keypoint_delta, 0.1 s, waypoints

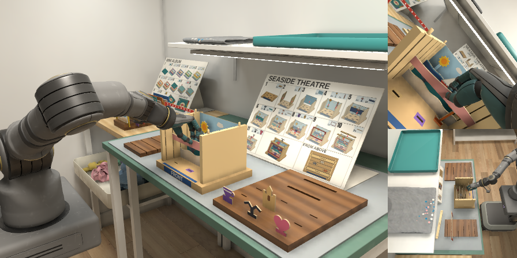R -16 326 946, 31 93 20, 72 -37 59, 0, tips 13 37 102, 17 47 105, 3 47 105. Base. Camera 445, -1 29 96, 100 2 0

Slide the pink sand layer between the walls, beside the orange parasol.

R499560501501500500501500500t501509496i500491499m501498500 B501501500
